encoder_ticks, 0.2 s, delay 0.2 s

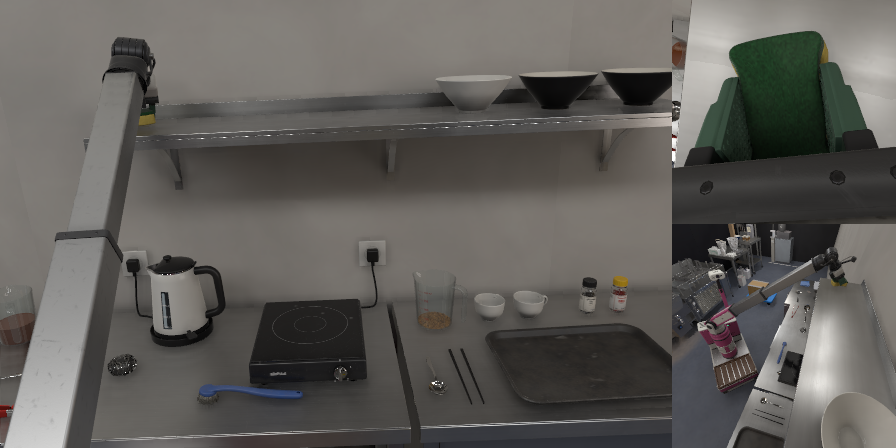R joints -49 126 377 401 10 -87 168, 693 910 651, 28 58 -77, 90 -44 0, 47. Camera 43 -448 804, 66 68 -32, 70 -71 -4
1493,3481,377,401,2162,1055,3957,47

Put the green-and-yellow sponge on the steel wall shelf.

1494,3478,374,397,2163,1059,3956,45
